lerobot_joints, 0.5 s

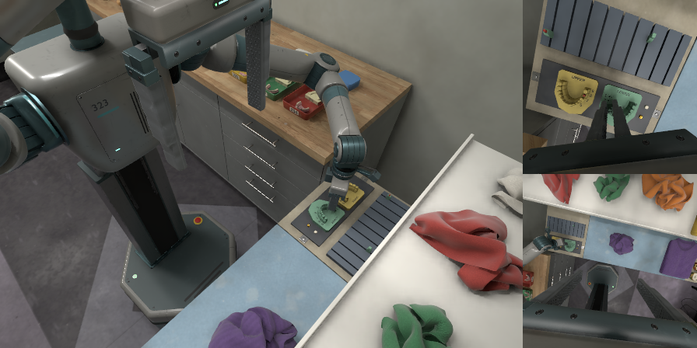R joints 130 16 -82 76 -55 115 -109, 520 -55 650, 0 0 -100, 0 -100 0, 128. L joints 54 55 -66 106 69 -89 70, 551 345 52, 0 0 -100, 38 -93 0, 13. Torso joints 783. Base. Camera 750 -243 914, -41 48 -77, 76 65 0
{"right_j1.pos": 129.7, "right_j2.pos": 16.2, "right_j3.pos": -82.0, "right_j4.pos": 75.8, "right_j5.pos": -54.6, "right_j6.pos": 115.1, "right_j7.pos": -109.4, "right_grip.pos": 100, "left_j1.pos": 53.9, "left_j2.pos": 54.7, "left_j3.pos": -66.0, "left_j4.pos": 106.5, "left_j5.pos": 69.0, "left_j6.pos": -89.3, "left_j7.pos": 69.8, "left_grip.pos": 10, "t1.pos": 783.1, "forward.pos": 0.0, "left.pos": 0.0, "turn_left.pos": 0.0}

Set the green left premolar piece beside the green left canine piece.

{"right_j1.pos": 129.7, "right_j2.pos": 16.2, "right_j3.pos": -82.0, "right_j4.pos": 75.8, "right_j5.pos": -54.6, "right_j6.pos": 115.1, "right_j7.pos": -109.4, "right_grip.pos": 100, "left_j1.pos": 53.4, "left_j2.pos": 54.7, "left_j3.pos": -66.1, "left_j4.pos": 106.5, "left_j5.pos": 68.6, "left_j6.pos": -88.9, "left_j7.pos": 69.9, "left_grip.pos": 6, "t1.pos": 783.1, "forward.pos": -0.1, "left.pos": -0.1, "turn_left.pos": 0.0}
